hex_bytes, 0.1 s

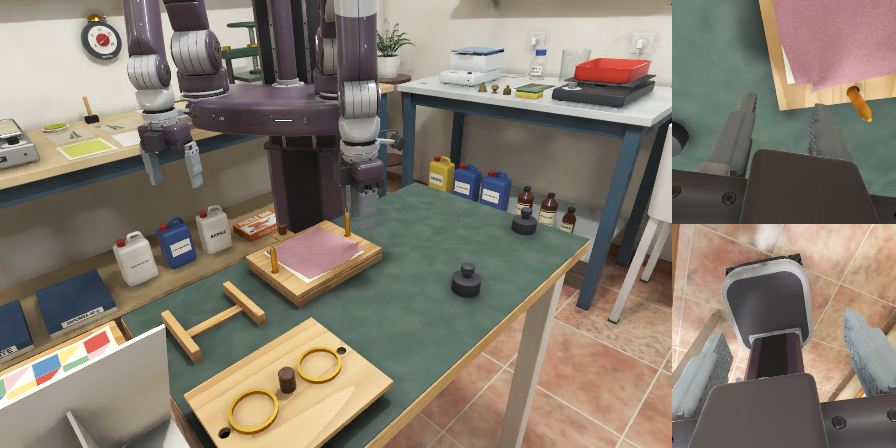R -370 328 847, 0 100 0, -96 0 29, 94. L 30 372 711, 0 100 0, -38 0 93, 44. Base. Camera 490, -3 48 88, 100 5 0

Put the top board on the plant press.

80E80D8068008008000008127FE80180080080086F8EF782800
